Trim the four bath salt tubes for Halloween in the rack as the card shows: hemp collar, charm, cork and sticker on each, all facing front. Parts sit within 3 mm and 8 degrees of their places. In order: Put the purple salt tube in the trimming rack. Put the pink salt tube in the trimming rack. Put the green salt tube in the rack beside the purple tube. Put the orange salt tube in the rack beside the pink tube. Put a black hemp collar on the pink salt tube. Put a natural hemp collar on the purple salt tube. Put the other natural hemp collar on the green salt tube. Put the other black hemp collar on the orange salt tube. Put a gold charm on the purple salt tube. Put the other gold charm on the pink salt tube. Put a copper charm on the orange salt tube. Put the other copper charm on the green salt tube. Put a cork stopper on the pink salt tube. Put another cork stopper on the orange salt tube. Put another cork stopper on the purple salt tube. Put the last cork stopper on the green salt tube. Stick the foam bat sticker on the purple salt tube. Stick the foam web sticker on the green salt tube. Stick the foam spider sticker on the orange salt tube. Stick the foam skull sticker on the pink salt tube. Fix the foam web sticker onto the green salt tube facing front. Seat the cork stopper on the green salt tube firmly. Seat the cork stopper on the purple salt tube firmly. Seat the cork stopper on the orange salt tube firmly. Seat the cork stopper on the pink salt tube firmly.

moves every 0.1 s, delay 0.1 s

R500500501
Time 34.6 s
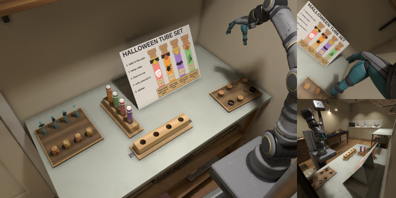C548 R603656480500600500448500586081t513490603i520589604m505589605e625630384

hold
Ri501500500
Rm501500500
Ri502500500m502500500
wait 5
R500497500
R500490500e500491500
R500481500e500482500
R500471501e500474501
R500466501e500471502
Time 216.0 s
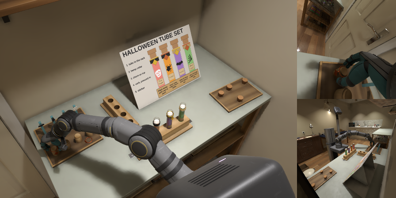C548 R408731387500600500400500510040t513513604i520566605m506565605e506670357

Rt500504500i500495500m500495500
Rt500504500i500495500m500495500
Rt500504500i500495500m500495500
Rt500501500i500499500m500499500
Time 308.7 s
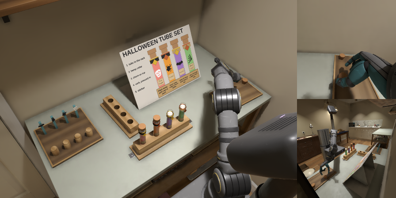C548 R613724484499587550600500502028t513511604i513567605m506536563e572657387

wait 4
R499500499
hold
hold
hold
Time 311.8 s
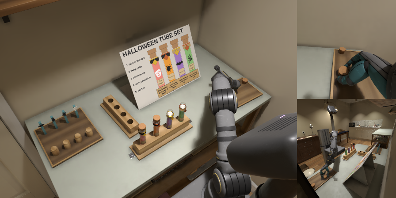C548 R615735483500587550600499502017t513518605i513559605m506536563e571660390

R500491500t500500499i500499500
R499481500t501506499i501494499m500500499
R496470497500499501500t501513497i502487496m500500497
R491462493500498501500t502518495i503483494
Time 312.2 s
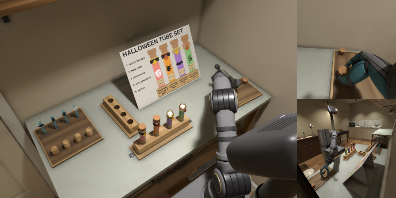C548 R615732483500587550600499502015t513520604i513557605m506536562e571659389

R479459484500496501500m500500497e501471471
R467458474500495500500t501518495i502483495m500500497
R455461463500494500500
R447464456499494500500m500500497
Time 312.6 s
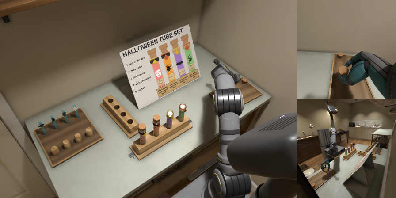C548 R610722480497586550600500505013t513521604i514556605m506536559e571652382

R444467452499494500500t502517495
R443469451499494500500
R441472451499493500500m500500497
R439475450499493500500
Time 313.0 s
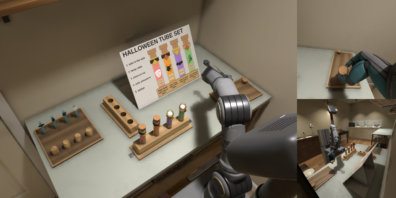C548 R592710464494586550599500512013t513521604i513556605m506536556e569642366

R439477449499493500500
R440478448499494500500
R440479448500494500500m500501499
R440479448500494500500
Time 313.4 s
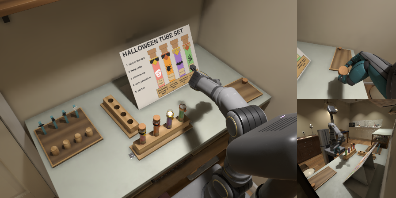C548 R574703449491586549598500519013t513521604i513556605m506536553e573637350

R439477449499493500500
R440476450499493500500
R439477451499493500500
R438481452499494500500
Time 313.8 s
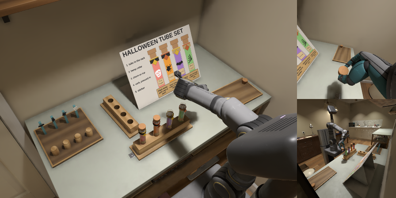C548 R558697435488586549597500525013t513521604i513556605m506537553e578636340

R437486452499494500500
R439492454499494500500
R450501461499494500500
R463510471
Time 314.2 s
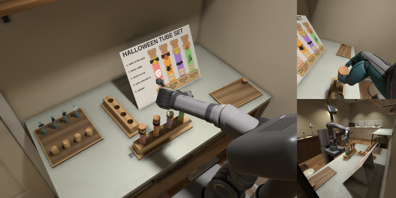C548 R540692421485586548595499531013t513521604i513556605m506537553e579636337

R478512483
hold
hold
R499502499
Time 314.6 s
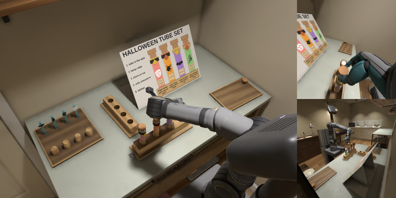C548 R530694413483587547594500534013t513521604i513556605m506537553e577636338

hold
hold
R500500501
R500502502499499500500
R501504503
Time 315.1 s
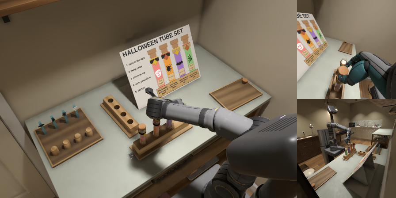C548 R530695413483587547594500534013t513521604i513556605m506537553e577636338

R501505503498500500500
R501505502
R501505502
R500506502
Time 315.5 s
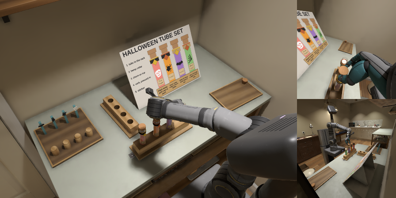C548 R530696413483587545594500535013t513521604i513556605m506537553e577636338

R501507502
R500508501
R501508501
R501508501
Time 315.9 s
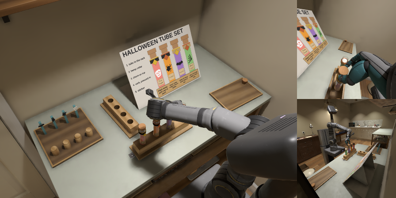C548 R531698414483588545594500534013t513521604i513556605m506537553e576636339

R501508501
R501507500
R500505500
hold
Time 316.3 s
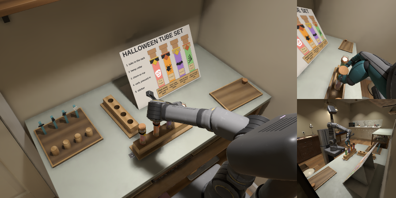C548 R531700413483587545594500534013t513521604i513556605m506537553e576636339

R500500501
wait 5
Rt501513497i502486496
Rt500504499i500495499
R499500501t500499500i500501500
Rt500499500
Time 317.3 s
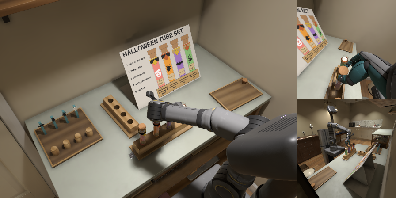C548 R531700413483588545594500534014t513520604i513556605m506537553e576636339

Rt500499500i500502500
R500500501t500498500i500502500
Rt500494500i500507500m500500501
Rt500491500i500509500m500500505
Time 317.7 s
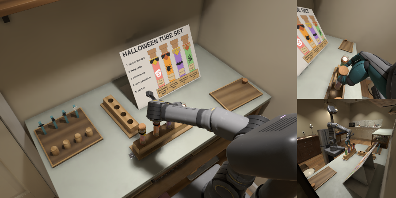C548 R531700413483588545594500534018t513518604i513559606m506537553e576636339

Rt500494500m500498506
Rm500499506
Rm499500505
hold
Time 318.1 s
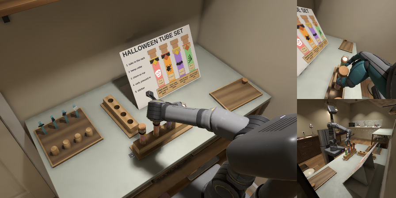C548 R531700413483588545594500534028t513511604i513567605m506536559e576636339

Rm500501503
hold
R500498501m500500501
R501488502
R504478505
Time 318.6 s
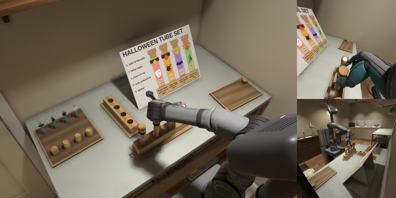C548 R531700413483588545594500534029t513511604i513568605m505537562e576636339

R519478516
R536487528
R551499539
R560507544500501500500
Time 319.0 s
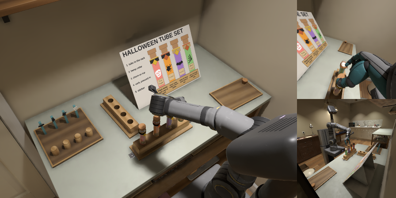C548 R534695417483588545594501535028t513511604i513568605m505537562e578636338

R564511547
R564513548501502500500
R564513548
R563513548
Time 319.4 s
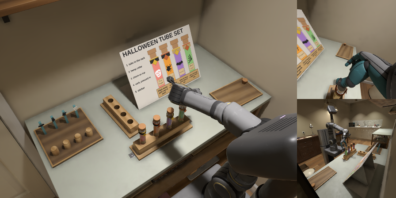C548 R552697430483588545594501534028t513511604i513568605m505537562e580636337

R564512548501501499500
R565512549
R565513549501502500500
R564514548
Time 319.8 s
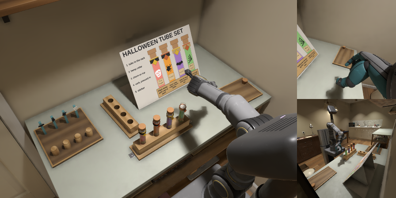C548 R571701445484588546595500532028t513511604i513568605m505537562e578636342

R562515548
R562517549501501500500
R563518551
R564520552502501499500
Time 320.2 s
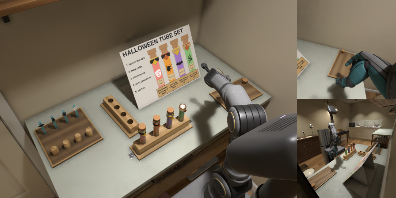C548 R587705457484587546595501531028t513511604i513568605m505537562e574637354

R564521552
R563522551502502499500
R563523549
R563523547501502500500
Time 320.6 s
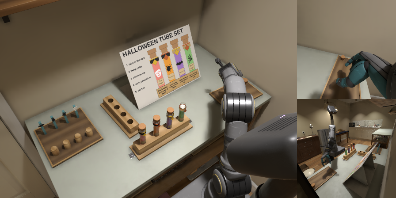C548 R609711474485587547595500530028t513511604i513568605m505537562e574644371

R562525545
R558527541
R548529533
R537529524501501500500
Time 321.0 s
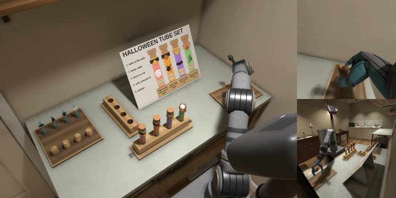C548 R625717487486587547596500529028t513511604i513568605m505537562e583656386

R522522515
R511513508
hold
hold
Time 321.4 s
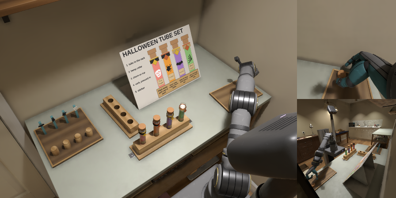C548 R636725494486587547596500528028t513511604i513568605m505537562e590665393

hold
hold
R501506502
R503512504
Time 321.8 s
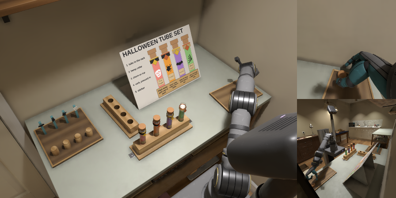C548 R637726495486587548596500528028t513511604i513568605m505537562e590666393

R505518504
R505519504
R503519502
R501517502
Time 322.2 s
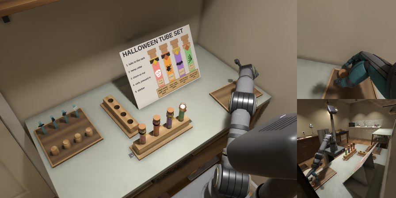C548 R638730496486587548596500528028t513511604i513568605m505537562e591669394

R500512501
R500507501
hold
hold
